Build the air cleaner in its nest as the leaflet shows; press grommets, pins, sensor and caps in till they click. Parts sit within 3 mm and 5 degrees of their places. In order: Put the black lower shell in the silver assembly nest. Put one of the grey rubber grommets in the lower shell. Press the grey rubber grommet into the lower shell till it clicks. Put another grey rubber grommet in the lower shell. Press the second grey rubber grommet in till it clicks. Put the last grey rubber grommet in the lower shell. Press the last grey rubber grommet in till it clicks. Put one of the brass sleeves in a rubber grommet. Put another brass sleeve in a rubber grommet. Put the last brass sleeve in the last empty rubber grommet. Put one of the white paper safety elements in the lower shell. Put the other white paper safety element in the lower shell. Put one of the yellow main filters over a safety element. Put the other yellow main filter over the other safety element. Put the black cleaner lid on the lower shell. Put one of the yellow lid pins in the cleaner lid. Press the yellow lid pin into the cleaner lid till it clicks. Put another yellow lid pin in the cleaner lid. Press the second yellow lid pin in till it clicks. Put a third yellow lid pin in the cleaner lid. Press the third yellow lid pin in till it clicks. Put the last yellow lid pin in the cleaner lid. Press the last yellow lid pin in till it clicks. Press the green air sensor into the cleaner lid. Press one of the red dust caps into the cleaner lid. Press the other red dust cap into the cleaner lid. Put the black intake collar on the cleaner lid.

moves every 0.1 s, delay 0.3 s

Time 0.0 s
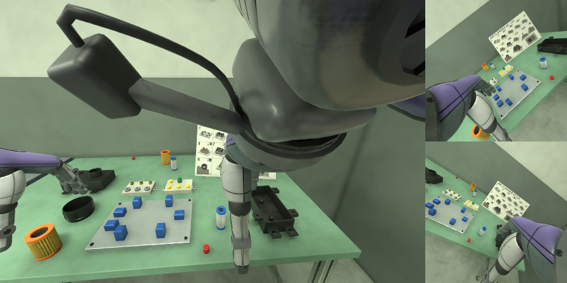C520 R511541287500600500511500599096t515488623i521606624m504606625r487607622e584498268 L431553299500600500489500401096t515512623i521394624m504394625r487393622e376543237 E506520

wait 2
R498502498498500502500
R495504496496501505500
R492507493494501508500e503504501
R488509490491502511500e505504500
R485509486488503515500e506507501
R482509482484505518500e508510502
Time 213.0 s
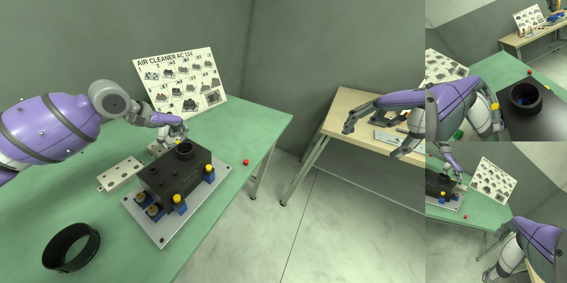C542 R590555310500600500456500590075t515502624i524592625m506591625r490540566e628530224 L475584336517598490437503422005t518468606i518440608m507455563r490457556e399553272 E500541

hold
hold
hold
L499501501499500497500
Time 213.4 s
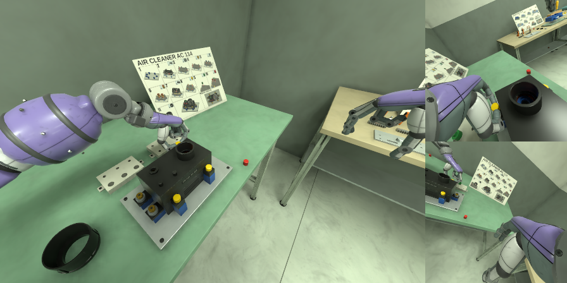C542 R590555310500600500456500590075t515502624i524592625m506591625r490540566e628530224 L475584336517598489437503422006t518469606i518440608m507456566r490458558e399553272 E500541

L499502502497500495500
L499503502498500496500
L500503501
L500504500
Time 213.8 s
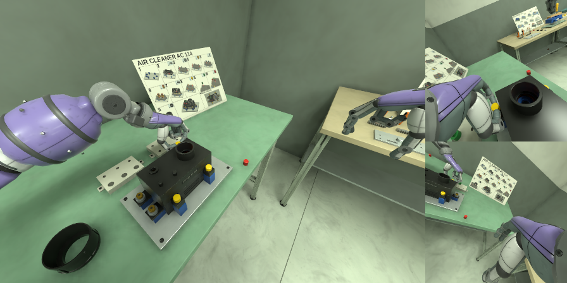C542 R590555310500600500456500590075t515502624i524592625m506591625r490540566e628530224 L475584336520597487437503422005t518469606i518440608m507456566r490458559e399554271 E500541

L500503500
L499502499
hold
L500502500
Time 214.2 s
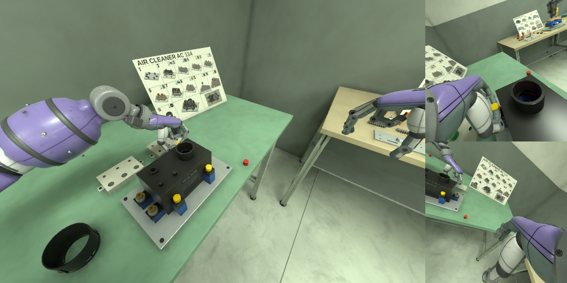C542 R590555310500600500456500590075t515502624i524592625m506591625r490540566e628530224 L475586336522597487437504422005t518469606i518440608m507456566r490458559e399555271 E500541

L501502501
L501502501
L500503500t500498499
Li500504499r500500499
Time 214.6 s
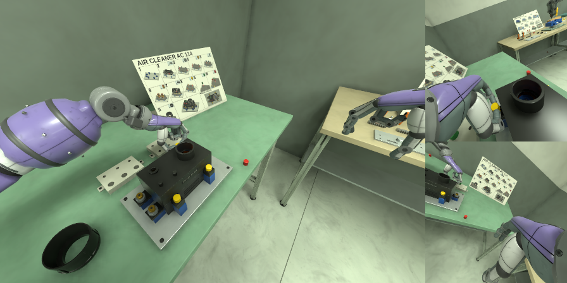C542 R590555310500600500456500590075t515502624i524592625m506591625r490540566e628530224 L475586337522597487437504422005t518469605i519440607m507456566r490458559e399555271 E500541

Lt500497499m500499499
Li501506498m500499498r500500498
Lt500496499r499499498
Li501507497m500500498
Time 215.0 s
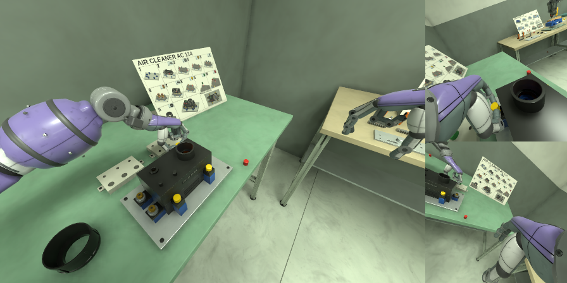C542 R590555310500600500456500590075t515502624i524592625m506591625r490540566e628530224 L475586337522597487437504422005t518468605i518439608m507456566r490458558e399555271 E500541

hold
L501502499t500496498
L501499499500500501500
L501497500501500501500
